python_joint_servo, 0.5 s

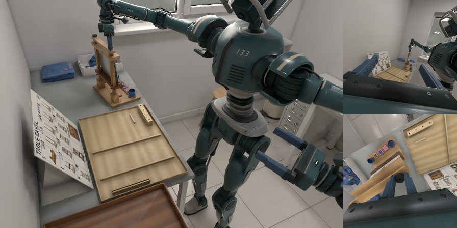R joints 70 80 -49 83 -96 110 16, 401 -550 358, 0 0 -100, 28 96 0, 24. L joints 91 114 -102 107 7 78 -103, 301 380 443, 34 -93 14, -94 -35 0, 110. Torso joints 503. Base. Camera 775 634 876, -43 -66 -61, -86 51 6
right.servo_j([1.215, 1.399, -0.864, 1.443, -1.678, 1.917, 0.288])
right.gripper.move(0.024)
left.servo_j([1.583, 1.997, -1.785, 1.874, 0.118, 1.365, -1.799])
left.gripper.move(0.110)
torso.move(0.503)
base.move(0.000, 0.000, 0.000)

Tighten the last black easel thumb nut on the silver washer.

right.servo_j([1.210, 1.400, -0.859, 1.445, -1.678, 1.916, 0.426])
right.gripper.move(0.021)
